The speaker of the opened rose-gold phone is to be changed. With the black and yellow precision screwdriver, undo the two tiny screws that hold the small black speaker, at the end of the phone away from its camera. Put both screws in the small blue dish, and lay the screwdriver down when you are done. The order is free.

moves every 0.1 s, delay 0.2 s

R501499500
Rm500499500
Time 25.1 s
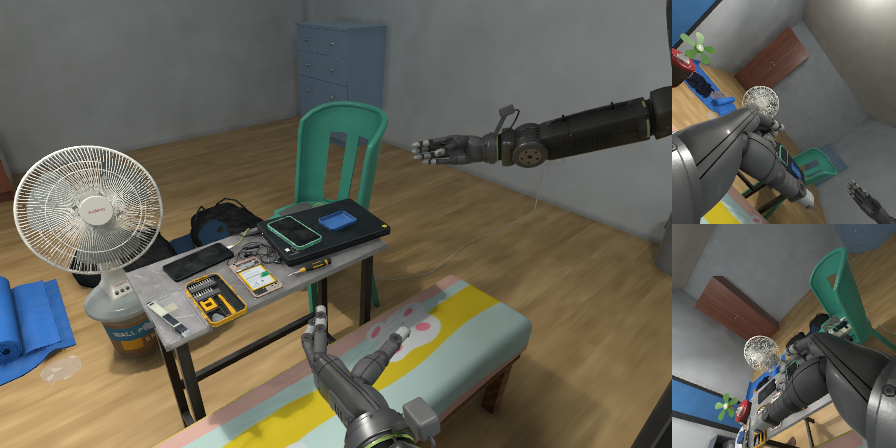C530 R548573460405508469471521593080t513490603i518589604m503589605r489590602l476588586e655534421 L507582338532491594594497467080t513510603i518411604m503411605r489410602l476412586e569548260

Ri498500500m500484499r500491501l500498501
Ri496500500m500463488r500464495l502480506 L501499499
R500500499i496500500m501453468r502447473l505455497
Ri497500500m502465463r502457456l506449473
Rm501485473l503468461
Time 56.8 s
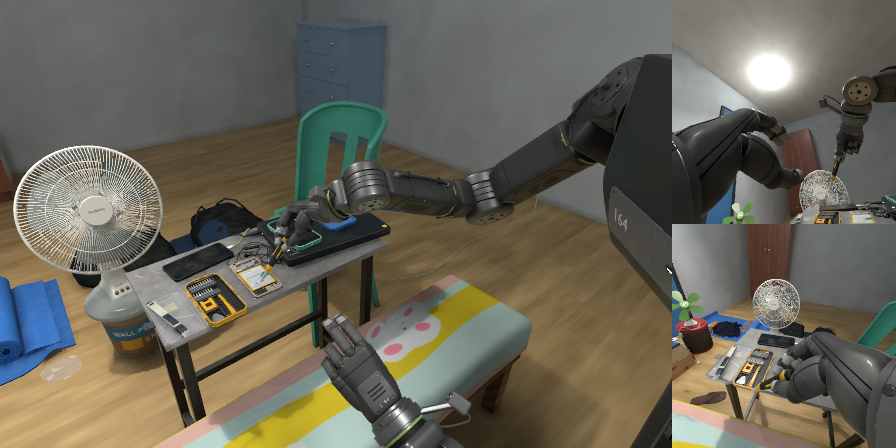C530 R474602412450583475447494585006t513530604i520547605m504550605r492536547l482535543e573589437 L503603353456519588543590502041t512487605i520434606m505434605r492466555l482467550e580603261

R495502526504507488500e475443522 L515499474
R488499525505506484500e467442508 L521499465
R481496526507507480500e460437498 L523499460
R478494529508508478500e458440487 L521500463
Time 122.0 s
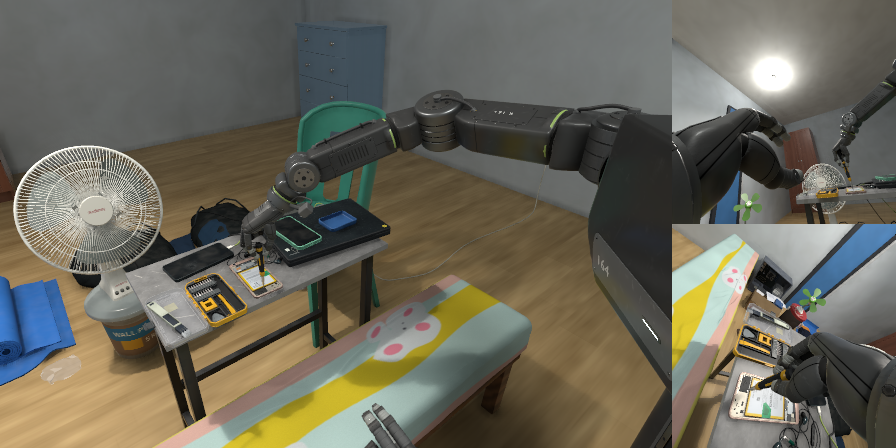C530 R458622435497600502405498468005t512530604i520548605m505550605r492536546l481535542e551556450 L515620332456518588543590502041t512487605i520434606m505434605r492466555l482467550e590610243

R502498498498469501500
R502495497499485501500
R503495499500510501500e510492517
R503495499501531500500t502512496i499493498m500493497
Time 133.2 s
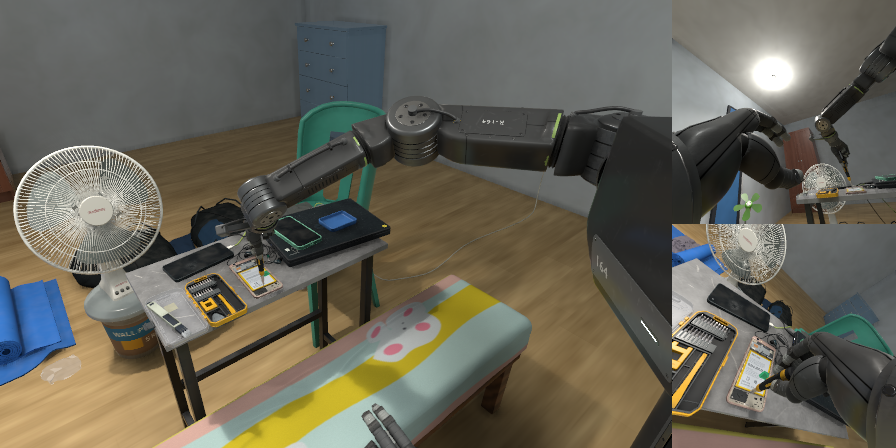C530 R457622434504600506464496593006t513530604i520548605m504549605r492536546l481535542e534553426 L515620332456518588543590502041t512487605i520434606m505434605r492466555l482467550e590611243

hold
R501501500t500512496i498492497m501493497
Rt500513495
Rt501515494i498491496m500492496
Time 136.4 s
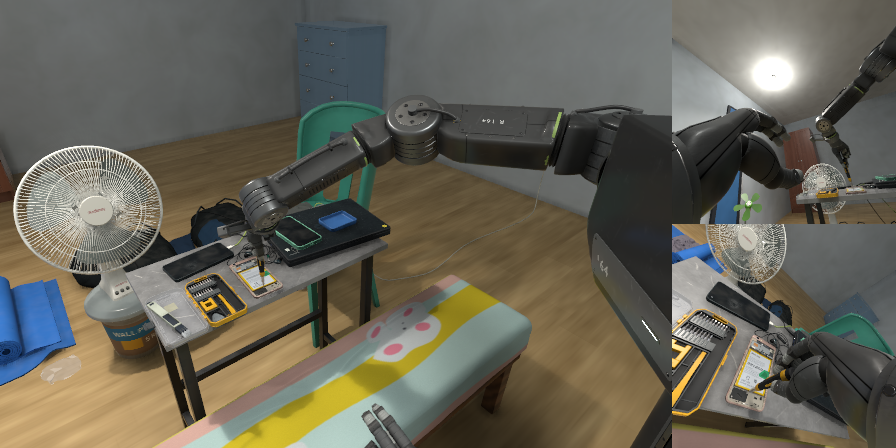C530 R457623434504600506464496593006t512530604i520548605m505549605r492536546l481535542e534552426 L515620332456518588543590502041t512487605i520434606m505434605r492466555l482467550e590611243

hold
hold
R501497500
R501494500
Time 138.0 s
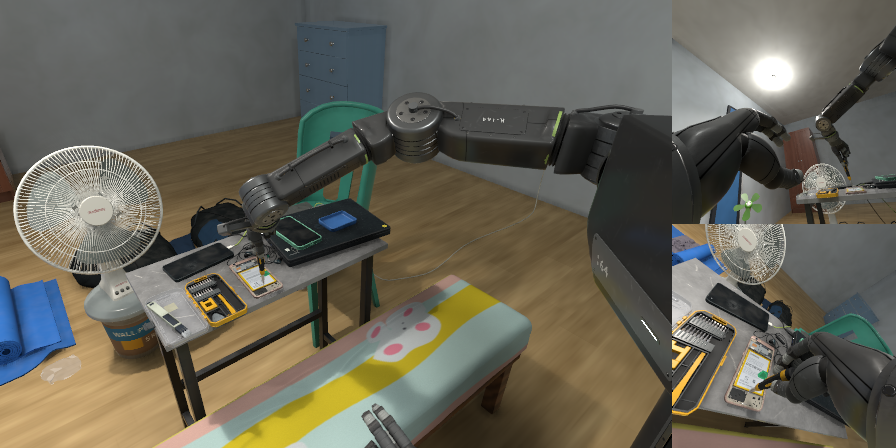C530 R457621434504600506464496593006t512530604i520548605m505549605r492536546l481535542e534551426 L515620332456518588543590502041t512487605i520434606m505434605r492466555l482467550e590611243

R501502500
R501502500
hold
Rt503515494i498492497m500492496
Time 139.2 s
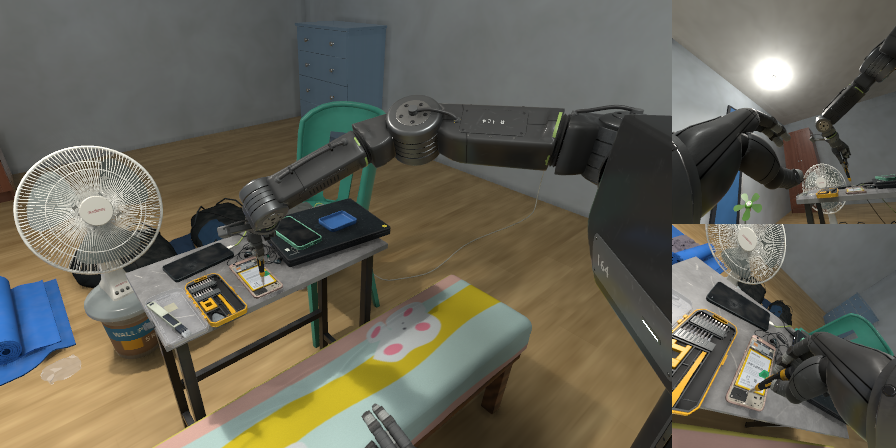C530 R457622434504600506464496593005t513530604i521548605m506549605r492536546l481535542e534552426 L515620332456518588543590502041t512487605i520434606m505434605r492466555l482467550e590611243

R501501499500471500500
R502501500500460500500
R503501500500457500500
R503501500500456500500
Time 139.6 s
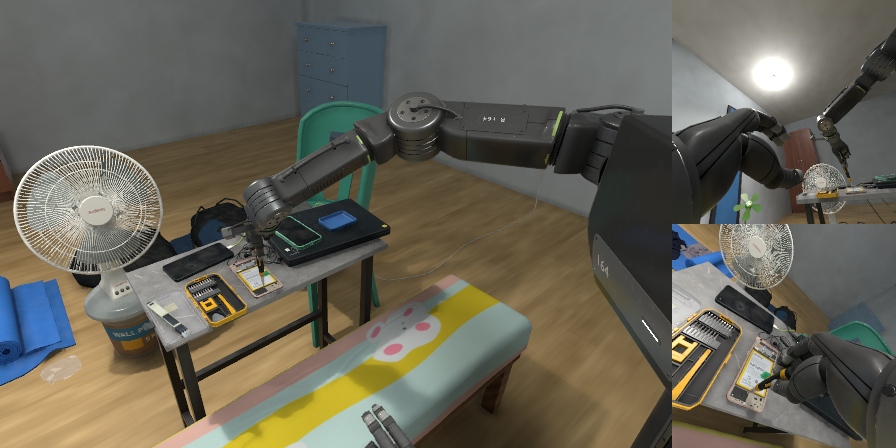C530 R457623434503600507452496588005t513530604i520548605m506549605r492536546l481535542e536551429 L515621332456518588543590502041t512487605i520434606m505434605r492466555l482467550e590611243

R502501500499455500500
R502501500499455501500
R502501500499455501500
R503501500499455500500
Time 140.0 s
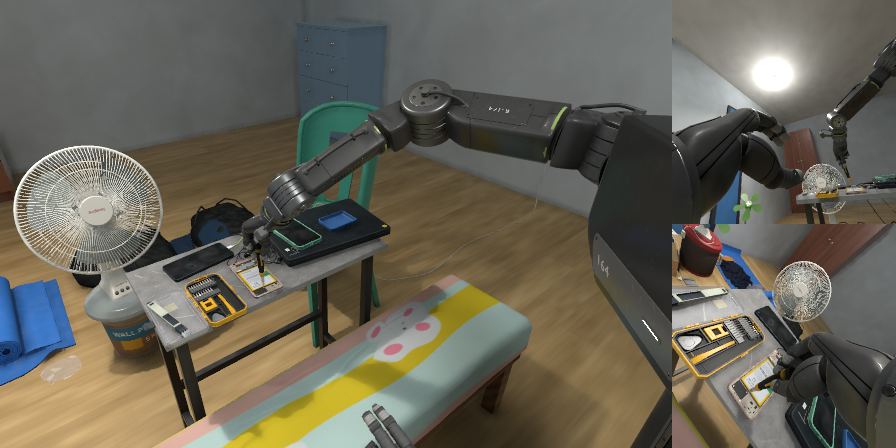C530 R458623434500600508416496554005t513530604i520548605m506549605r492536546l481535542e543548441 L515620332456518588543590502041t512487605i520434606m505434605r492466555l482467550e590611243

R503501500499455500500
R502501501499455500500
R500501502500456501500
R500501503500456502500
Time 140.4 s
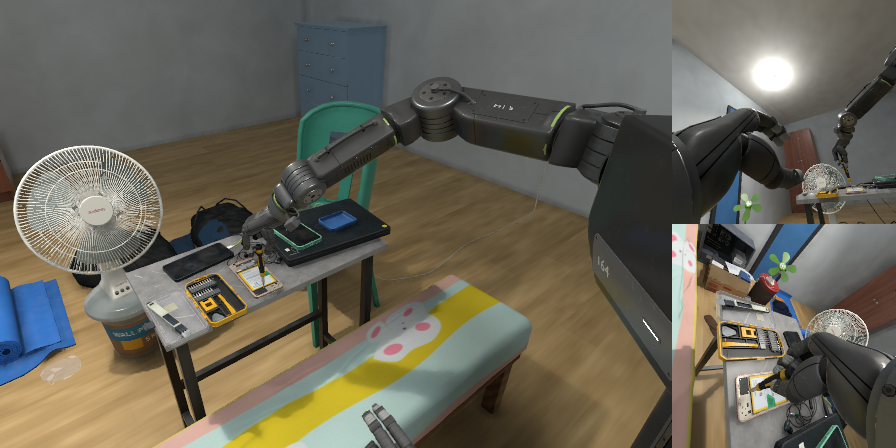C530 R458623433497600506400497505006t514530604i520548605m506549605r492536546l481535542e549549448 L515620332456518588543590502041t512487605i520434606m505434605r492466555l482467550e590611243

R500501502499455502500
R501501502499454501500
R502500500498457501500
R502498499498469501500
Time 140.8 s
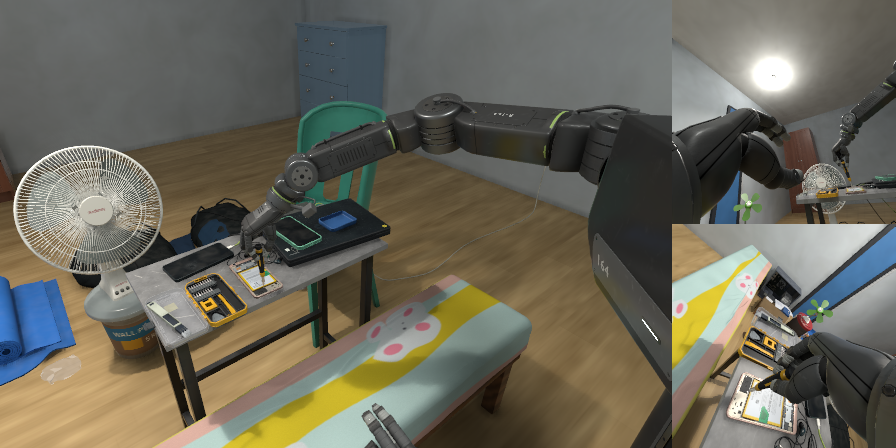C530 R458623434495600505410497456005t514530604i520548605m506549605r492536546l481535542e551558449 L515620332456518588543590502041t512487605i520434606m505434605r492466555l482467550e590611243

R502495499499486501500
R501494500500512500500t501518493e509490511
R501495499501535500500t500515495i498491497m499492496e518478524
R502497499500546501500t500513495i498492497m499493496e519470524
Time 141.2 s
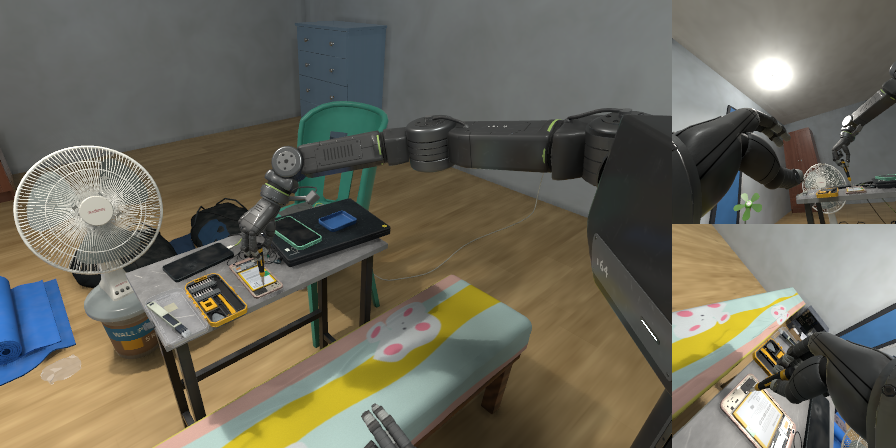C530 R458622434493600501433496426006t514530604i520548605m506549605r492536546l481535542e546564443 L515621332456518588543590502041t512487605i520434606m505434605r492466555l482467550e590611243

R503499497499548502500t501515495i498491497m499492496
R503499496498546502500t502518493i498490496m500490495
R502499497498546502500
R501498498499547502500
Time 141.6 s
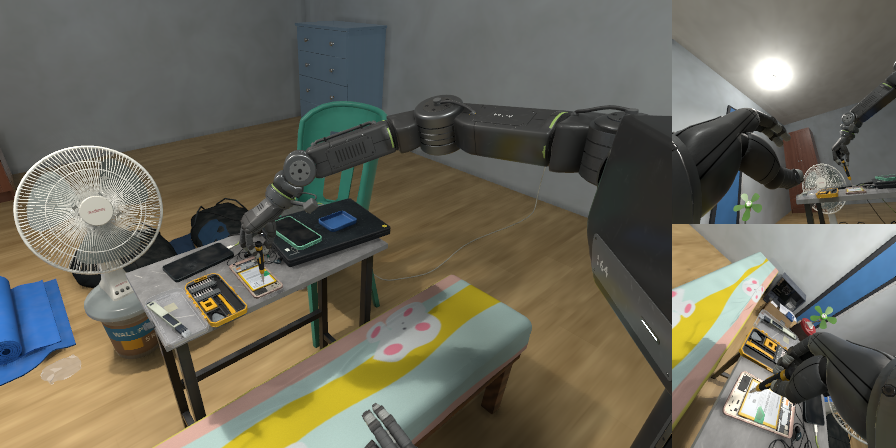C530 R458621434495600505408497462006t513530604i520548605m505549605r492536546l481535542e551555450 L515620332456518588543590502041t512487605i520434606m505434605r492466555l482467550e590611243

R499498499500551502500
R498497499500555502500e478496476
R498497499501558502500
R498497500501560502500
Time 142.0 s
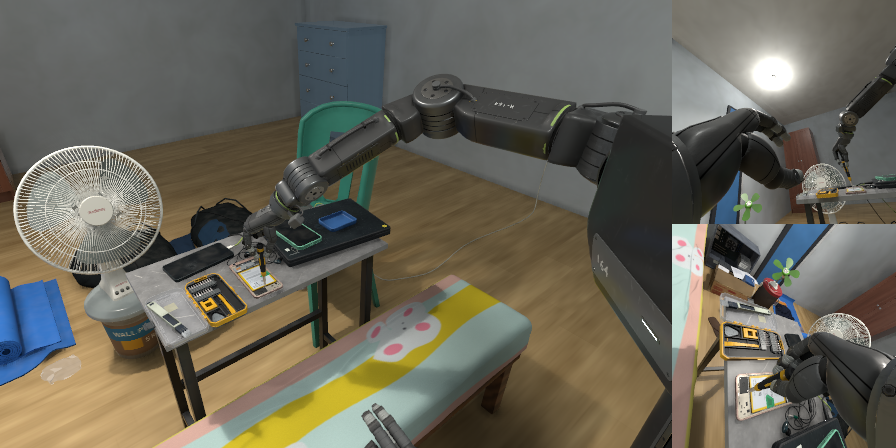C530 R459622434497600506401496514006t513530604i520548605m506549605r492536546l481535542e549547448 L515620332456518588543590502041t512487605i520434606m505434605r492466555l482467550e590611243

R499498500501560501500
R500500499501558501500e469517450
R502501498501543500500
hold
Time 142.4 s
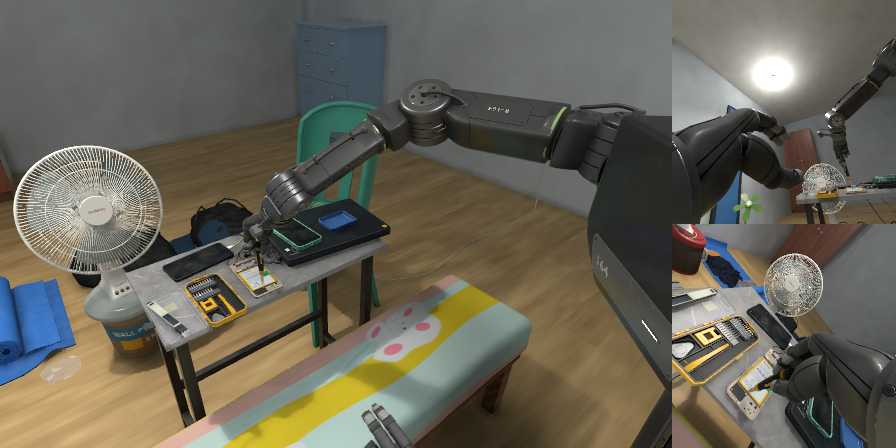C530 R457621434499600507432495573006t513530604i520548605m506549605r492536546l481535542e540549437 L515620332456518588543590502041t512487605i520434606m505434605r492466555l482467550e590611243

R503500498500510499500
Rt501513495i498493497m499493497
R501499500
hold
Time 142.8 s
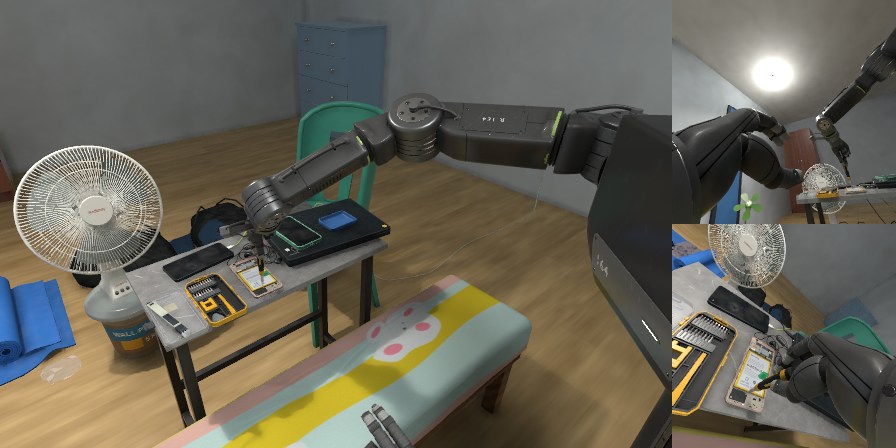C530 R458622434502600507462494592006t513530604i520548605m506549605r492536546l481535542e535552428 L515621332456518588543590502041t512487605i520434606m505434605r492466555l482467550e590610243

hold
hold
hold
hold
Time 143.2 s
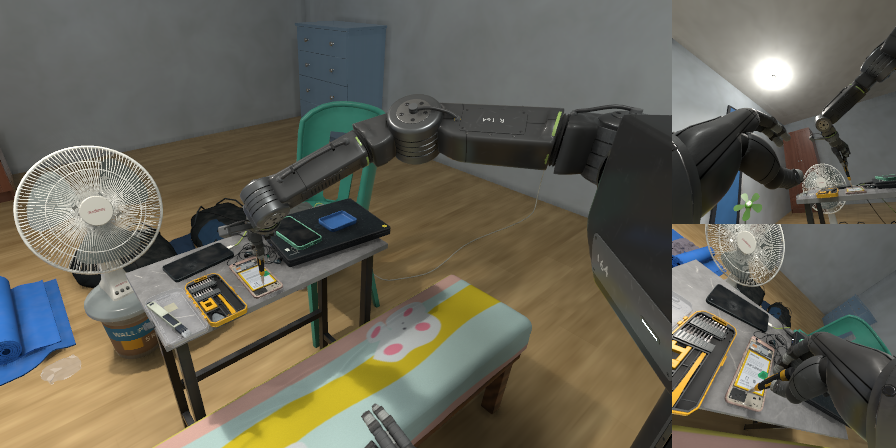C530 R458622434503600507463494593006t513530604i520548605m506549605r492536546l481535542e535552427 L515621332456518588543590502041t512487605i520434606m505434605r492466555l482467550e590610243

R501500500
R501501501
R501502501
R501502501
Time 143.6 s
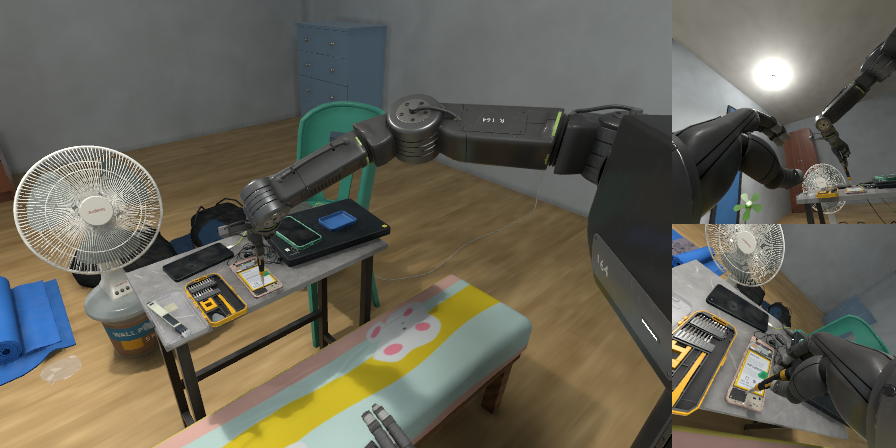C530 R458622434503600507463494593006t513530604i520548605m506549605r492536546l481535542e535552427 L515620332456518588543590502041t512487605i520434606m505434605r492466555l482467550e590610243

R501502500
R501502500
hold
R501502500t501515494i498492497m499492496
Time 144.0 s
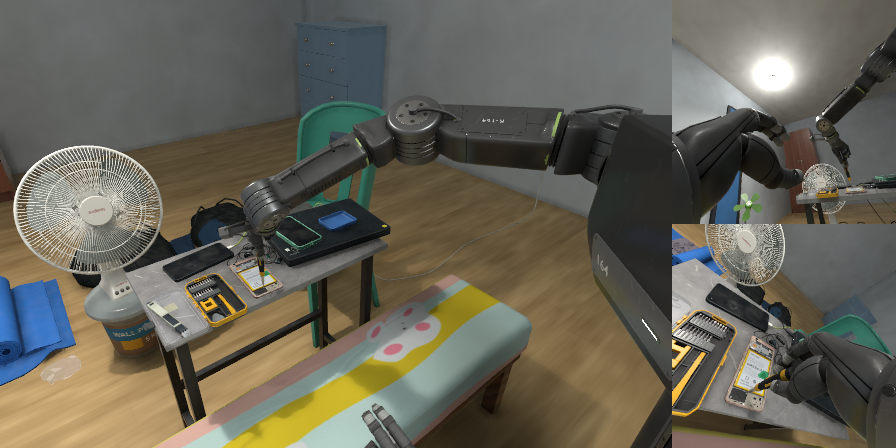C530 R458622434503600507463494593006t513530604i520548605m506549605r492536546l481535542e535553427 L515620332456518588543590502041t512487605i520434606m505434605r492466555l482467550e590610243

Rt501517494i498491497
Rt502519492i498490496m499490495
Rt502518493
hold
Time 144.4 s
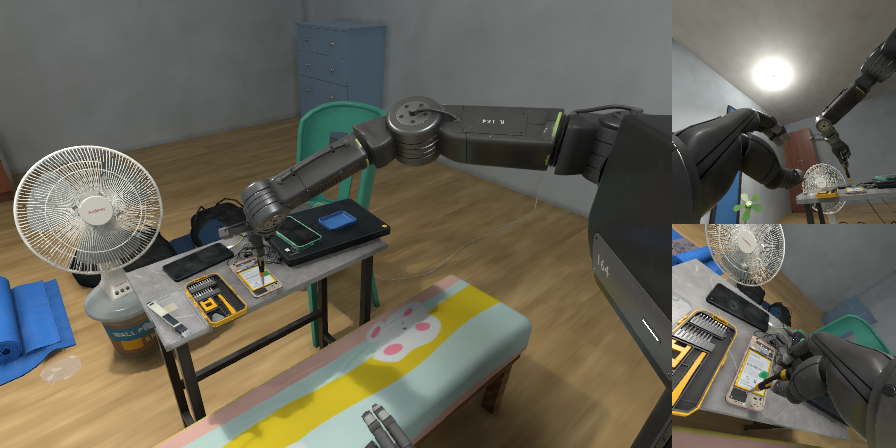C530 R458623434502600507463494593006t513530604i520548605m505549604r492536546l481535542e535553427 L515620332456518588543590502041t512487605i520434606m505434605r492466555l482467550e590610243

hold
hold
hold
hold
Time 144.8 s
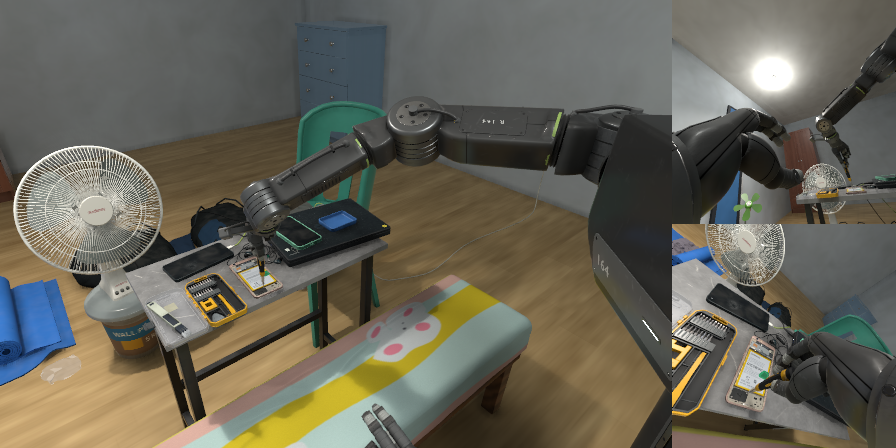C530 R458623434502600507463494593005t513530604i520548605m504549604r492536546l481535542e535553427 L515620332456518588543590502041t512487605i520434606m505434605r492466555l482467550e590611243

hold
R502501500500486500500
R502501500500472500500
R503501501500461500500e519487535 Le499501500
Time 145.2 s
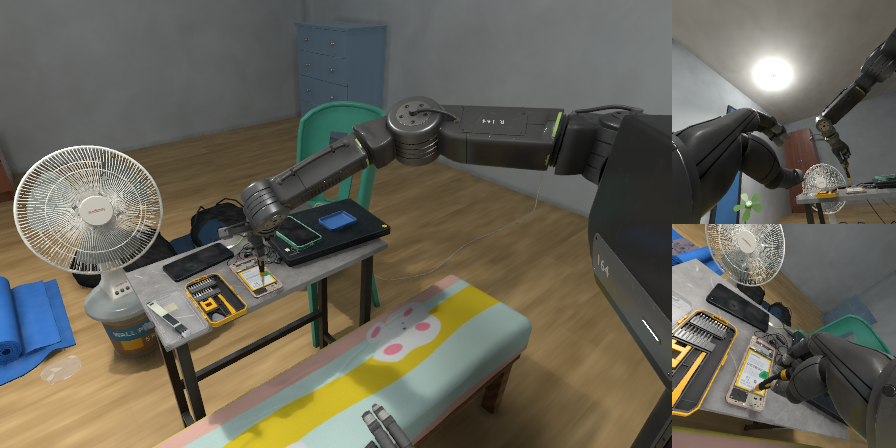C530 R458623434502600507463494593005t513530604i520548605m504549604r492536546l481535542e535553427 L515620332456518588543590502041t512487605i520434606m505434605r492466555l482467550e590611243

R503501501500457500500
R503501500500456500500
R503501500499455500500
R503501500499455500500
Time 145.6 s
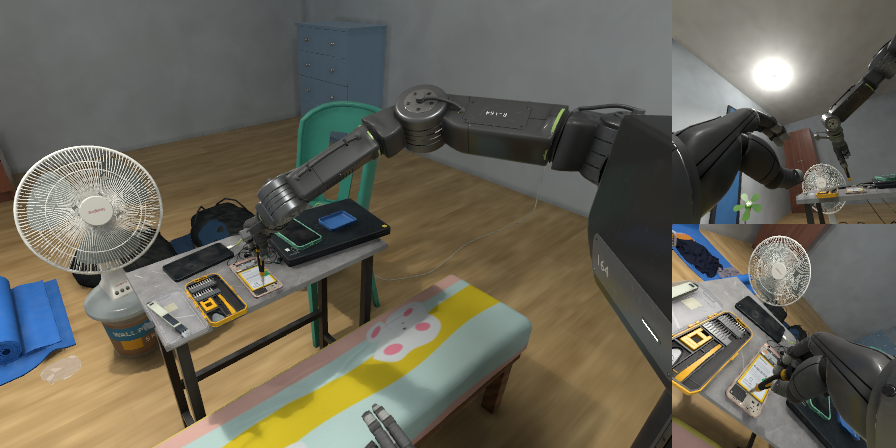C530 R458623434500600508437494577005t513530604i520548605m504548604r492536546l481535542e540549436 L515620332456518588543590502041t512487605i520434606m505434605r492466555l482467550e590611243

R503501501499455500500
R503501501499455500500
R503501501499455500500
R502501502500455501500
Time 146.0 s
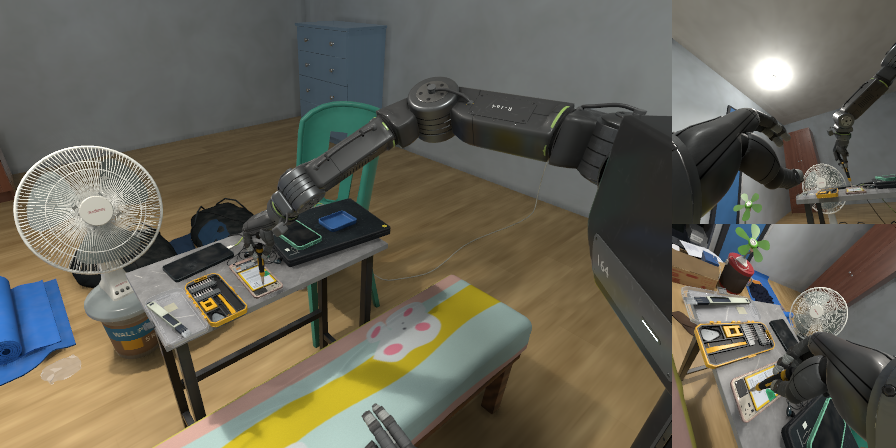C530 R458623434497600507405495530005t513530604i520548605m504548604r492536546l481535542e547548446 L515620332456518588543590502041t512487605i520434606m505434605r492466555l482467550e590611243

R501501503500456501500
R500501503500456502500
R500501503499455501500
R501501502499455501500
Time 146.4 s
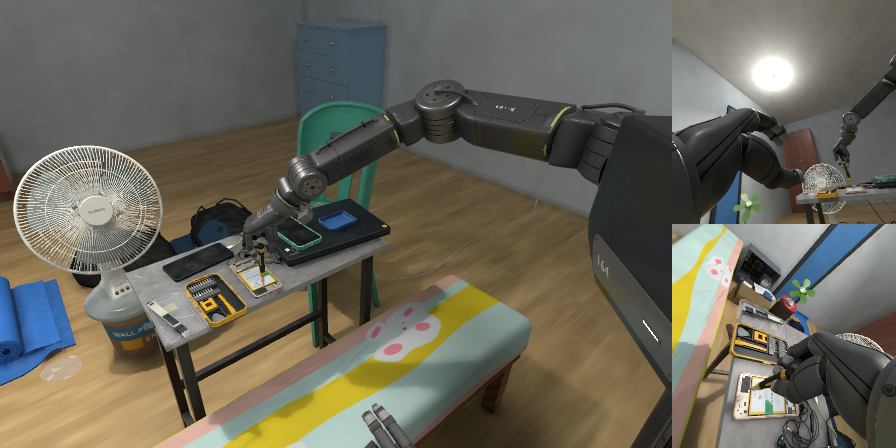C530 R459623434495600505402496480005t513530604i520548605m504548604r492536546l481535542e551552450 L515620332456518588543590502041t512487605i520434606m505434605r492466555l482467550e590611243

R501500500498457501500
R502497499498469501500
R502495498498486501500t501519492m501492496
R501494499500512500500
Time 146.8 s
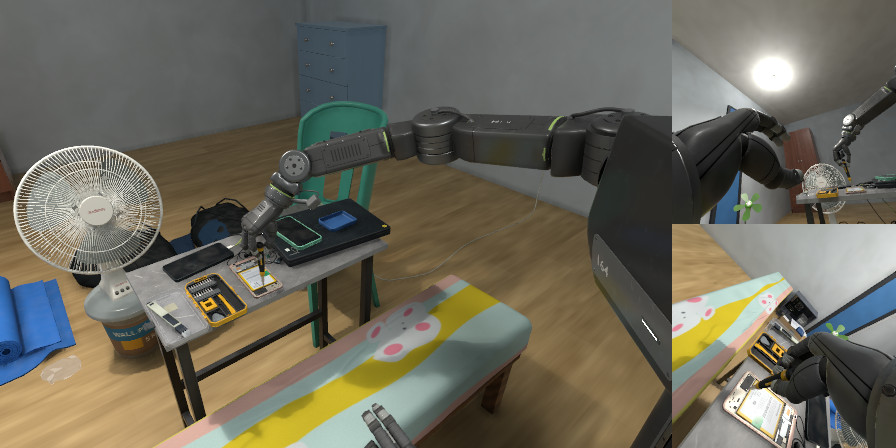C530 R458623435493600502424496435005t513530604i520548605m504548604r492536546l481535542e549562447 L515620332456518588543590502041t512487605i520434606m505434605r492466555l482467550e590611243

R501495499500535500500t500516494i497491496m500493497e518478524
R502497498500546500500t500513495i497492497m500494497e519469524
R503499497499548501500t501515494m500493496
R502500496498546501500t502519493i498490496m500491496
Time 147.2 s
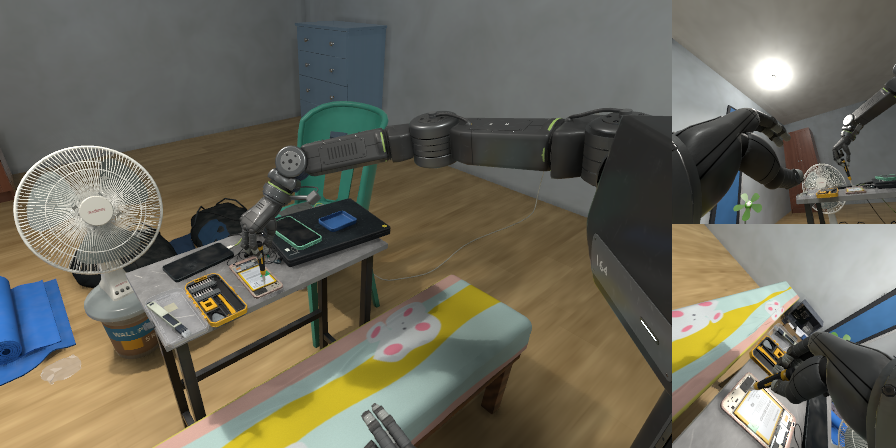C530 R458621435493600502422496437005t512530604i520548605m505549605r492536546l481535542e549562447 L515620332456518588543590502041t512487605i520434606m505434605r492466555l482467550e590611243

R501499497498545501500
R501498497498545501500t502518493
R500497499499549501500
R499497500500554501500
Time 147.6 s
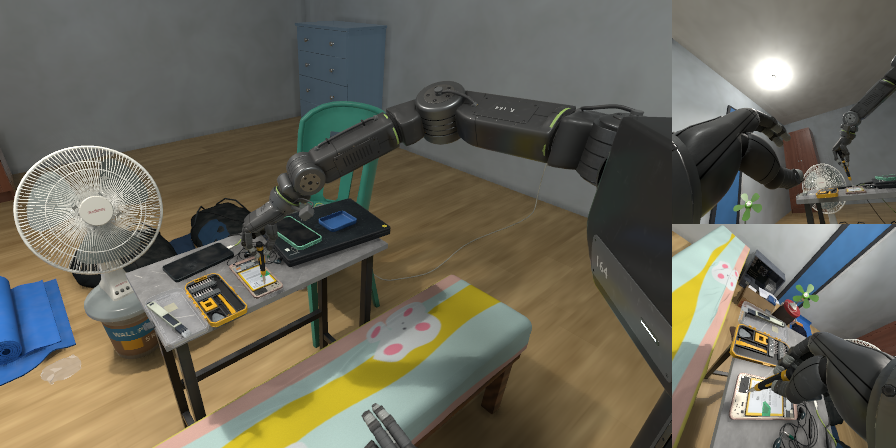C530 R458622434495600504401496486006t512530604i519548605m506550605r492536546l481535542e551550450 L515620332456518588543590502041t512487605i520434606m505434605r492466555l482467550e590611243

R498498500501558501500
R498498500501560501500e470505463
R499499499501561501500
R499499499501559500500
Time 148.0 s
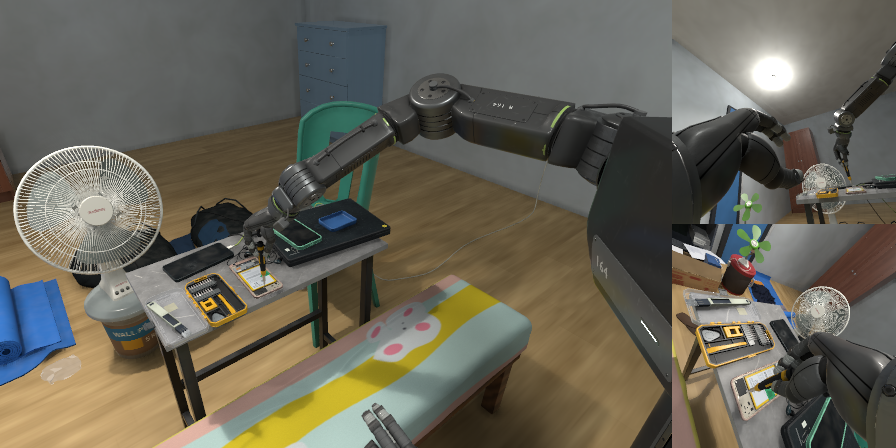C530 R458621434498600505410496544006t512530604i519548605m506550605r492536546l481535542e546547445 L515620332456518588543590502041t512487605i520434606m505434605r492466555l482467550e590611243

R501500499501545499500
R502500498500526499500
hold
Rt502514495i499492497m499492496
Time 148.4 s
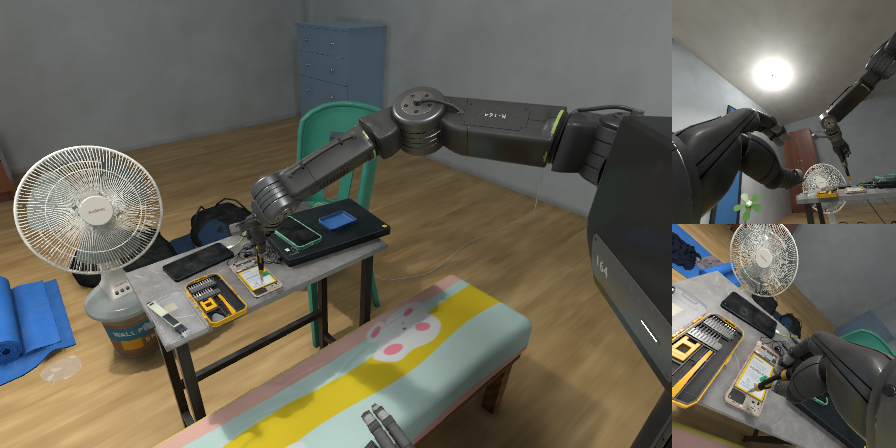C530 R457621435500600506450495586006t512530604i519548605m506550605r492536546l481535542e537551431 L515621332456518588543590502041t512487605i520434606m505434605r492466555l482467550e590611243

Rt502512496i499493498m499493497
hold
Ri499493497
hold
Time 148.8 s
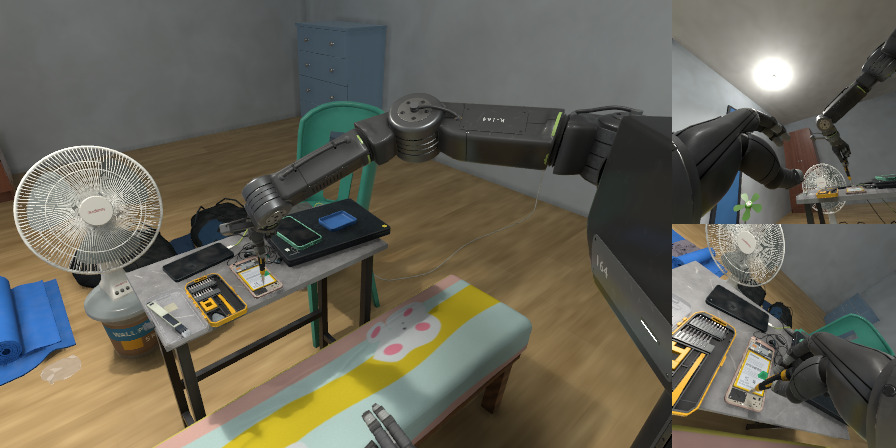C530 R458621434502600506463495593006t512530604i519548605m505550605r492536546l481535542e535552428 L515620332456518588543590502041t512487605i520434606m505434605r492466555l482467550e590611243

hold
R501500499
hold
hold
